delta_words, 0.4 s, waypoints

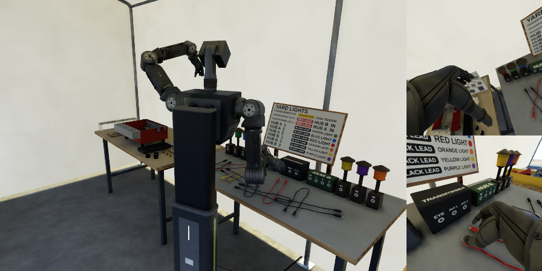R 464 668 1545, 24 80 55, 91 0 -41, 18, tips 13 18 105, 13 61 106, 5 37 62, -8 34 56, -18 33 50. L -28 124 1846, 0 100 0, -48 0 -88, 81, tips 13 10 103, 18 -89 104, 3 -90 105, -11 -90 102, -24 -88 86. Base. Camera 1570, 0 28 96, 100 0 0

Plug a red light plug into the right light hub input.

R left 1 down 14 away 7 cw 5t500500500i500500500m500500500r500500501l500500501 L right 0
